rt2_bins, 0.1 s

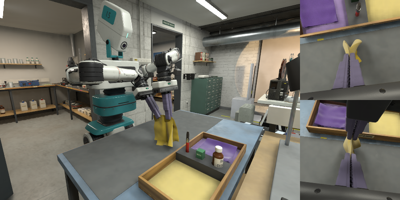R 441 -8 140, 65 -2 -76, -4 -100 -1, 2. L 506 -9 151, 16 0 -99, -3 -100 -1, 3. Base. Camera 892 -532 364, -68 70 -20, 72 70 -1

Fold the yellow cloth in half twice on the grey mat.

0 128 128 128 128 128 128 248 128 128 129 128 128 128 248 128 128 128
